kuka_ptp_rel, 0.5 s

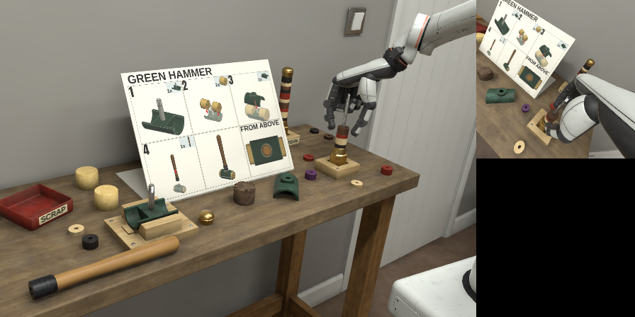R joints 14 3 110 25 58 -72, 586 16 131, -10 18 -98, 91 42 -1, 26, tips 21 34 176, 21 100 178, 9 62 103, -14 57 93, -30 55 83. Torso joints 430. Base. Camera -366 848 561, 80 -44 -41, -45 -89 7

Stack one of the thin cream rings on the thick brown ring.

PTP_REL {A1 2.26, A2 -3.47, A3 4.00, A4 3.12, A5 -10.44, A6 7.39}
GRIP(28.8)
SET_thumb({thumb_x -0.2, thumb_y -2.1, thumb_z 0.0})
SET_index({index_x 0.2, index_y 1.7, index_z 0.1})
SET_middle({middle_x -0.1, middle_y -0.5, middle_z 1.2})
SET_little({little_x -0.2, little_y 0.0, little_z 1.1})
